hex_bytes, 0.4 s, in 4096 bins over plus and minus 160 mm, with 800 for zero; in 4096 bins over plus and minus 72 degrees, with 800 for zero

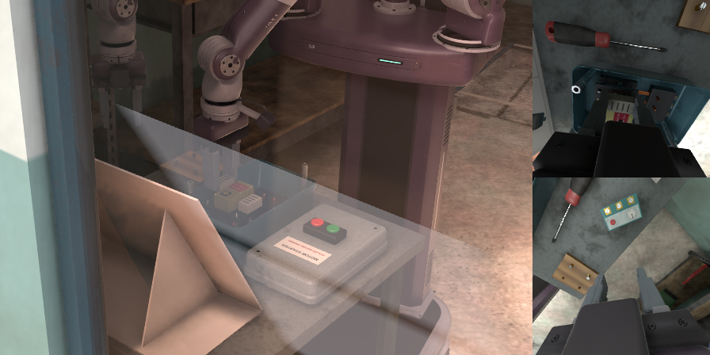R -255 679 1526, 0 100 0, -98 0 -21, 47. L -63 733 1400, 0 100 0, 62 0 78, 39. Base. Camera 827, 1 46 89, 100 -2 0

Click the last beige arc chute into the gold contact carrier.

8008008008008008007EB7FE80583F800800800FEC800800800
